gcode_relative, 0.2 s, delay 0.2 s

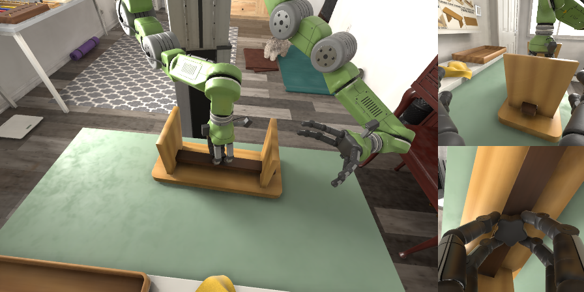R 442 -26 75, 0 0 -100, 100 7 0, 26, tips 19 -21 146, 18 21 146, -18 17 145, -18 -17 146. L 555 213 170, 0 -100 0, -100 0 0, 126, tips 18 91 135, 18 -91 136, -18 -91 136, -18 91 136. Base. Camera 839 -133 572, -65 17 -74, 21 98 4

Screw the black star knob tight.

T1 G91 G1 X0.0 Y0.0 Z0.0 A0.0 B-0.5 C-21.8 S10.9
